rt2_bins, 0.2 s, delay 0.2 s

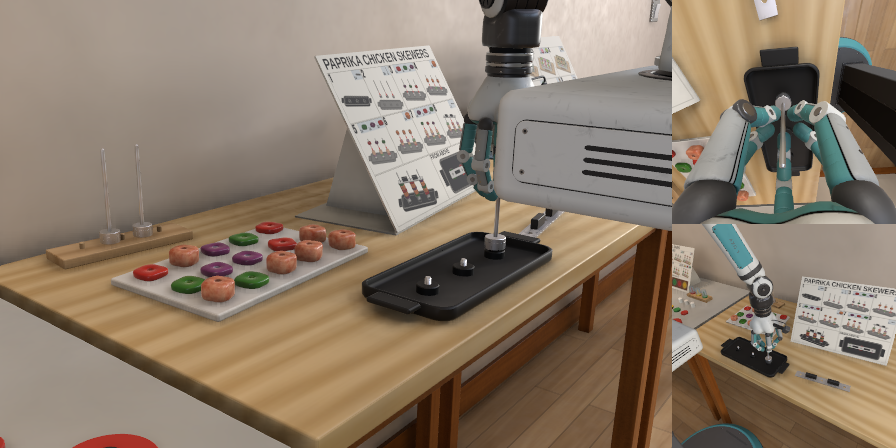R 360 -199 104, 0 0 -100, -52 85 0, 24, tips 0 -20 147, 19 -6 147, 12 16 146, -12 16 146, -20 -6 147. Base. Camera -70 669 334, 61 -74 -29, -77 -64 0

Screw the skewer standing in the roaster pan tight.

0 128 128 128 128 128 129 239 128 129 128 127 129 128 127 128 128 128 128 128 129 129 128 128 128 128
